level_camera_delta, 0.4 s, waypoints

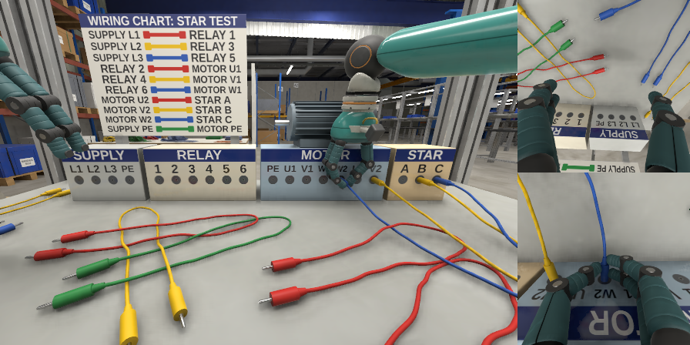R 195 122 397, 1 99 11, -100 1 -4, 5, tips 0 -10 145, 12 11 146, -12 13 146. L -309 24 229, 0 98 20, -100 1 -1, 126, tips 0 75 145, 12 -74 147, -12 -74 147. Base. Head 0 15. Camera 184, 0 25 97, 100 0 0

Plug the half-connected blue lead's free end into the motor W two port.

R499500499501500500503t500493500i500506500m500504500 L500501501500500500500 B500500500
